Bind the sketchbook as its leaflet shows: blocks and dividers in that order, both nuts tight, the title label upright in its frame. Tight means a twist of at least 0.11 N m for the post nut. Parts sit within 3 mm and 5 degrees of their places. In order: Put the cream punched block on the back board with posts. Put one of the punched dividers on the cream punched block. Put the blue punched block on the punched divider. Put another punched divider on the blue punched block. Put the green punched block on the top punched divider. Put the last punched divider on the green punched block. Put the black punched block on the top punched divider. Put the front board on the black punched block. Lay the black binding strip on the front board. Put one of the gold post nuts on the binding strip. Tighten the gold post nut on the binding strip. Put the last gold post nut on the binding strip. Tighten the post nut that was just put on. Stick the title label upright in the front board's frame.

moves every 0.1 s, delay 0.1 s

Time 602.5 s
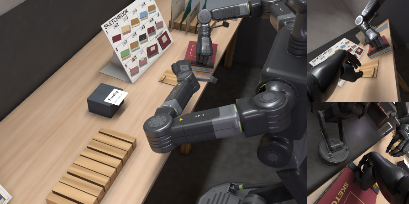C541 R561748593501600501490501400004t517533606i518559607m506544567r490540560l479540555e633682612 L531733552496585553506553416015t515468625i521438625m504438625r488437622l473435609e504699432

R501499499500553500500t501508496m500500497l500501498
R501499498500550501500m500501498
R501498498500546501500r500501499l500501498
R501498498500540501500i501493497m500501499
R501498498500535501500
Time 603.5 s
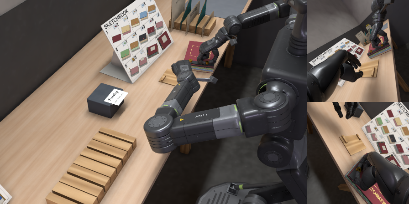C541 R562748594501600499400501491004t517534606i518559607m506545563r490542556l478542551e659677607 L531733552496585553506553416015t515468625i521438625m504438625r488437622l473435609e504699432

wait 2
Rt501504498i501496498
Rt500501500i500499500
Rt500499500i500501500
Rt500498500i500501500
Rt501497500i500502500
Ri500502500
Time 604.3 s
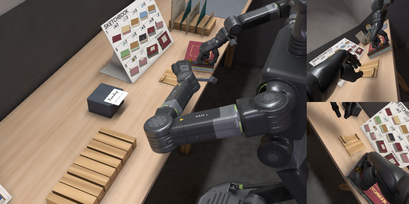C541 R562748593501600499400501495006t516532606i518561607m506545563r490542556l478542551e659677607 L531733552496585553506553416015t515468625i521438625m504438625r488437622l473435609e504699432

R500499499t500496501i499504500
Rt499498500
Ri499503499
Rt500500499i500501500
R500497499m500500502r500499501l500499501
R500493499t501500500m500499506r501497503
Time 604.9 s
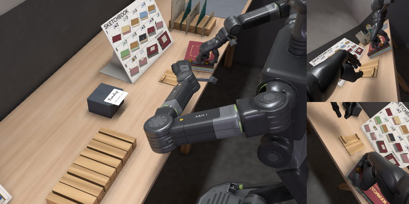C541 R562748593501600499400501495012t516528606i517566607m506545563r490542556l478542551e659677607 L531733552496585553506553416015t515468625i521438625m504438625r488437622l473435609e504699432

R500491499501494500500m500498507r500499506l501498505
R500491499500481500500m500499507r500499505l501499504
R499492499500469500500m500500505l501499506
R499495499500462500500m500501504r500500502
R498497499500459500500r500500502l500499504
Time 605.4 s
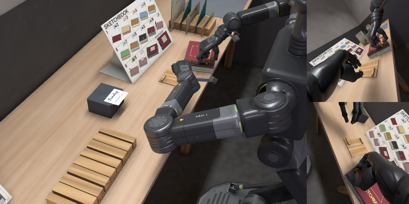C541 R562745593501600500404501472011t517528606i518566607m506543572r490540562l479540556e658677607 L531733552496585553506553416015t515468625i521438625m504438625r488437622l473435609e504699432

R499499499500453500500m500500501r500500502l500500502e469504509
R499499498500446500500r500500502l500500501
R499498498500443501500r500500502
R500499497499443500500
R500499497500443499500
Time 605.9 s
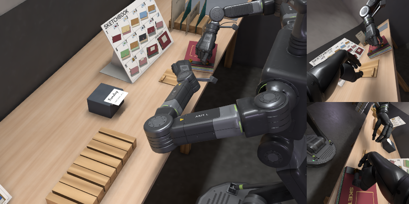C541 R561744593500600501461501408011t517528606i518566607m506544574r490540565l478539560e642680611 L531733552496585553506553416015t515468625i521438625m504438625r488437622l473435609e504699432

R500499497500442499500e449504500
R501499498500444500500
R501499499501447500500
R501499499501463499500
R501500499501481499500
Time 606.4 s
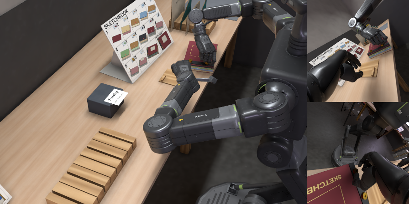C541 R561744592499600499556500417011t517528606i518566607m506544574r490540566l478539560e619682611 L531733552496585553506553416015t515468625i521438625m504438625r488437622l473435609e504699432

R502500500501494499500
R501500499501498500500
R500499499501499500500
hold
hold
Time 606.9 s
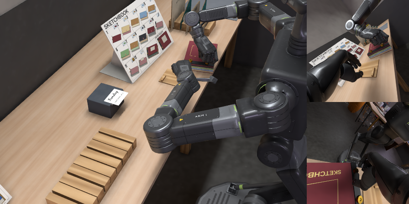C541 R561744593500600500570500428011t517528606i518566607m506544574r490540566l478539560e615683611 L531733552496585553506553416015t515468625i521438625m504438625r488437622l473435609e504699432

hold
R501502499
R502506500
R502508500t500503499i500498499r500500499
R502507500t500501500i500499500r500501500
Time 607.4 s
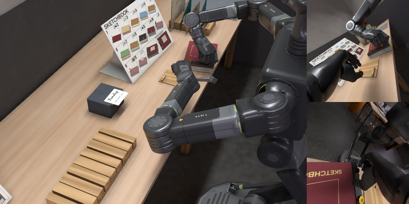C541 R562746593500600500570500428011t517528606i518566607m506544574r490540566l478539560e615683611 L531733552496585553506553416015t515468625i521438625m504438625r488437622l473435609e504699432

R501504499t500503499i500498499r500500499
Rt501505499i501495499m500500497r500500497l501500497
Rt501508497i501493497r500500497
Ri501494497m500500497r500500497
Rt501508497i501494498m500500497r500500497l501500498
